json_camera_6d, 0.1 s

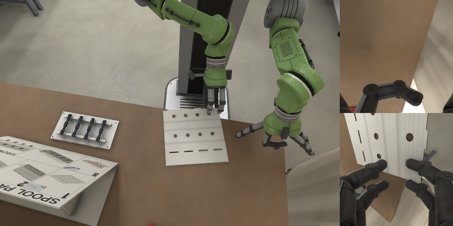R 153 -19 730, 4 88 47, -3 -47 88, 26, tips 18 -20 147, 18 22 147, -18 22 147, -18 -20 147. L 325 107 659, 10 69 71, 97 8 -21, 126, tips 18 99 131, 18 -103 128, -18 22 97, -18 103 128. Base. Camera 692, -1 -45 -89
{"right": {"position": [0.153, -0.019, 0.730], "rotation": [-0.999, 0.048, -0.005, -0.027, -0.473, 0.880], "gripper": 0.026, "thumb": [0.018, -0.020, 0.147], "index": [0.018, 0.022, 0.147], "middle": [-0.018, 0.022, 0.147], "ring": [-0.018, -0.020, 0.147]}, "left": {"position": [0.325, 0.107, 0.659], "rotation": [0.202, -0.715, 0.669, 0.975, 0.080, -0.208], "gripper": 0.126, "thumb": [0.018, 0.099, 0.131], "index": [0.018, -0.103, 0.128], "middle": [-0.018, 0.022, 0.097], "ring": [-0.018, 0.103, 0.128]}, "base": [0.000, 0.000, 0.000]}

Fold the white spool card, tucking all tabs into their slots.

{"right": {"position": [0.151, -0.032, 0.736], "rotation": [-0.999, 0.047, -0.006, -0.027, -0.468, 0.883], "gripper": 0.024, "thumb": [0.018, -0.020, 0.147], "index": [0.018, 0.020, 0.147], "middle": [-0.018, 0.021, 0.147], "ring": [-0.018, -0.020, 0.147]}, "left": {"position": [0.325, 0.107, 0.659], "rotation": [0.202, -0.715, 0.669, 0.975, 0.080, -0.208], "gripper": 0.126, "thumb": [0.018, 0.099, 0.131], "index": [0.018, -0.104, 0.128], "middle": [-0.018, 0.021, 0.097], "ring": [-0.018, 0.104, 0.128]}, "base": [0.000, 0.000, 0.000]}
